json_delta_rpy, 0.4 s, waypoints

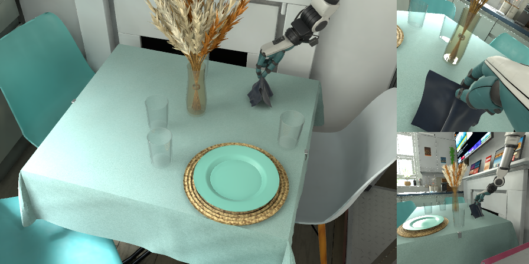R 829 -34 97, 7 20 -98, 95 29 13, 0, tips 26 64 118, 23 75 126, 6 44 74, -10 40 66. Camera 732 1227 1046, 19 -69 -70, -96 -26 0

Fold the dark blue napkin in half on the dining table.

{"arm": {"position": {"x": -3.6, "y": -17.6, "z": 14.9}, "rotation": {"roll": -3.2, "pitch": 0.3, "yaw": 14.4}, "grip": 0.01, "thumb": {"thumb_x": -1.0, "thumb_y": 1.3, "thumb_z": -0.5}, "index": {"index_x": 0.0, "index_y": -11.4, "index_z": -2.0}, "middle": {"middle_x": 0.0, "middle_y": 0.4, "middle_z": 0.6}, "ring": {"ring_x": -0.1, "ring_y": -0.1, "ring_z": 0.2}}}
